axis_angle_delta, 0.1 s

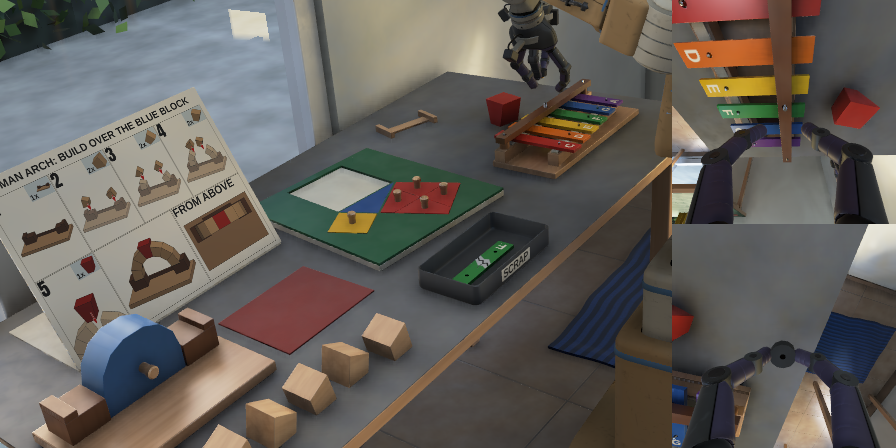R 515 -294 57, 0 0 -100, 17 -99 0, 22, tips 0 -21 145, 0 17 145. L 402 -88 110, -5 -33 -94, 100 -8 -2, 40, tips 0 28 146, 0 -28 146. Base. Camera -365 1478 749, 58 -67 -46, -79 -59 -13

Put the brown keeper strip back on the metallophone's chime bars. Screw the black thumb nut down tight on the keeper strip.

right position: 0.0 0.0 1.5; rotation: 0.03 0.03 1.00 2.8; gripper: 0.7; thumb: 0.0 1.8 -0.7; index: 0.0 -2.5 -1.1
left position: 0.1 0.8 1.3; gripper: 4.3; thumb: 0.0 0.3 0.0; index: 0.0 -0.3 0.0
